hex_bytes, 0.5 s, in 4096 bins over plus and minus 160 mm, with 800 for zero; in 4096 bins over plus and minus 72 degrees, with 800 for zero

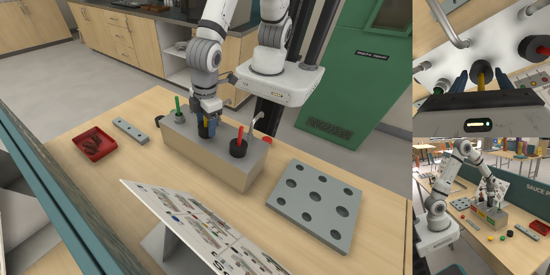R -8 393 455, 0 100 0, 51 0 -86, 64. Base. Camera 556, -1 70 72, 100 2 0

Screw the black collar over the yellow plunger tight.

7FC802806801801807E00800800800
